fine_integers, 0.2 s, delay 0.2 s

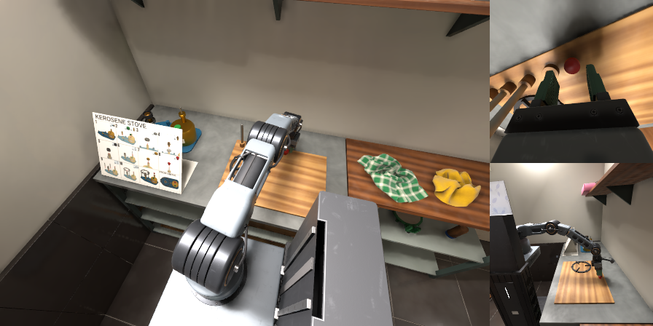R -57 -632 74, -4 -17 -98, -98 20 0, 48. Base. Head -75 52. Camera -41 94 836, 16 -59 -79, -97 -26 0
-5743,-63164,7386,19030,-23217,1633,4778,0,0,0,-13076,9087

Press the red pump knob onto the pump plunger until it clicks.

-5966,-63367,6140,19032,-23220,1629,4190,2,0,-1,-13062,9089
